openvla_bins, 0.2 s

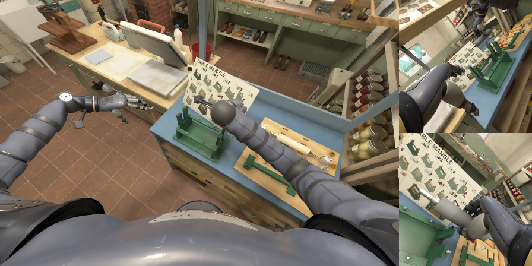R 128 -70 622, 9 40 91, 54 -79 29, 35, tips 15 22 124, 21 72 125, 4 72 125, -13 72 122, -27 68 109. L -282 -81 630, 41 34 85, -84 51 20, 96, tips 15 12 123, 21 -106 124, 4 -106 125, -13 -107 122, -28 -104 102. Base. Camera 746, 0 -52 -85

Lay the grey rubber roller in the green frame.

90 121 131 131 128 125 55 128 128 128 128 128 128 128 128 128 128 128 128 128 128 128 128 128 128 128 128 128 255 128 128 128 128 128 128 128 128 128 128 128 128 128 128 128 128 128 128
